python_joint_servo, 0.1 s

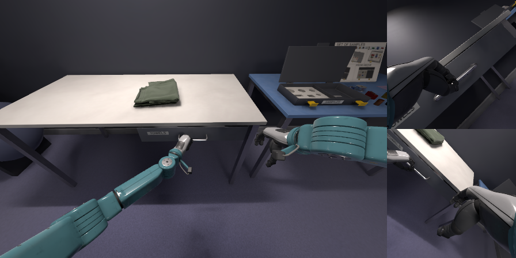R joints 104 69 -92 137 -130 74 -107, 485 -243 882, 5 0 -100, 100 3 5, 72, tips 15 3 125, 21 90 125, 4 90 125. L joints 48 13 -58 70 126 24 -84, 684 18 712, 65 -27 -71, -68 21 -71, 0, tips 15 -40 124, 22 -50 125, 5 -46 123. Torso joints 184. Base. Head 0 42. Camera 206 0 1243, 74 0 -67, 0 -100 0
right.servo_j([1.814, 1.197, -1.607, 2.397, -2.264, 1.298, -1.864])
right.gripper.move(0.072)
right.move_thumb(0.015, 0.003, 0.125)
right.move_index(0.021, 0.090, 0.125)
right.move_middle(0.004, 0.090, 0.125)
left.servo_j([0.837, 0.231, -1.009, 1.219, 2.194, 0.422, -1.466])
left.gripper.move(0.000)
left.move_thumb(0.015, -0.040, 0.124)
left.move_index(0.022, -0.050, 0.125)
left.move_middle(0.005, -0.046, 0.123)
torso.move(0.184)
base.move(0.000, 0.000, 0.000)
head.move(0.001, 0.734)

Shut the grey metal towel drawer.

right.servo_j([1.813, 1.196, -1.607, 2.396, -2.263, 1.298, -1.864])
right.move_thumb(0.015, 0.004, 0.124)
right.move_index(0.021, 0.091, 0.125)
left.servo_j([0.843, 0.226, -1.004, 1.201, 2.184, 0.411, -1.456])
left.move_thumb(0.015, -0.043, 0.123)
left.move_index(0.021, -0.048, 0.124)
left.move_middle(0.004, -0.049, 0.125)
